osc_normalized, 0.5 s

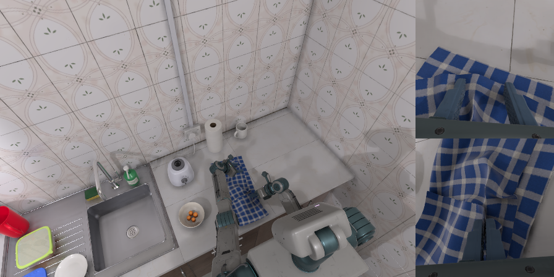R 498 -126 907, 36 55 -75, 24 -83 -50, 3. L 715 -155 885, 8 -76 -64, -99 -11 0, 48. Camera -10 277 2236, 60 -20 -77, -41 -91 -8

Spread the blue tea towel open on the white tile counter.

[0.000, 0.000, 0.000, 0.000, 0.000, 0.000, 0.96, -0.038, 0.232, 0.263, 0.047, 0.013, 0.045, 0.13]
